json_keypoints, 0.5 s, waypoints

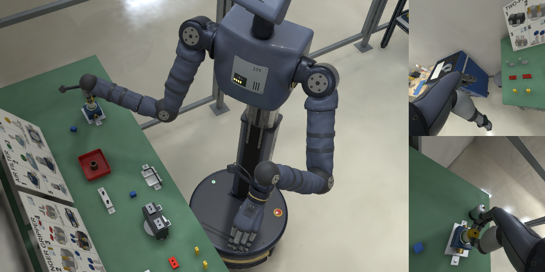R 227 -657 110, 1 0 -100, -71 -70 0, 18, tips 15 30 124, 24 62 125, 6 63 126, -10 43 55, -22 42 51. L 555 198 304, 0 0 -100, -100 0 0, 96, tips 15 12 123, 21 -106 124, 4 -106 125, -13 -107 122, -28 -104 102. Base. Camera 1194 388 1658, -53 -27 -80, -48 88 2
{"right": {"points": [225.7, -656.7, 229.6, 240.0, -644.1, 109.7, 213.3, -670.4, 109.6], "thumb": [14.8, 30.2, 123.9], "index": [24.3, 62.2, 125.2], "middle": [6.3, 63.3, 125.7], "ring": [-10.0, 43.2, 55.4], "little": [-21.8, 41.9, 50.8]}, "left": {"points": [555.2, 198.3, 423.8, 497.0, 198.4, 303.9, 613.0, 198.4, 303.7], "thumb": [15.0, 12.0, 123.1], "index": [21.1, -105.7, 124.2], "middle": [4.0, -106.2, 125.3], "ring": [-12.6, -106.9, 121.5], "little": [-28.2, -104.4, 102.2]}, "base": [0.0, 0.0, 0.000]}

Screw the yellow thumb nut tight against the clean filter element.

{"right": {"points": [224.5, -656.5, 229.0, 236.2, -653.7, 109.0, 213.8, -659.5, 108.9], "thumb": [17.9, 58.1, 112.6], "index": [21.4, 48.4, 120.0], "middle": [5.6, 47.6, 118.5], "ring": [-10.3, 42.6, 55.6], "little": [-21.1, 41.1, 51.4]}, "left": {"points": [553.7, 199.3, 424.5, 495.6, 199.4, 304.6, 611.6, 199.4, 304.5]}, "base": [0.0, -0.3, 0.000]}
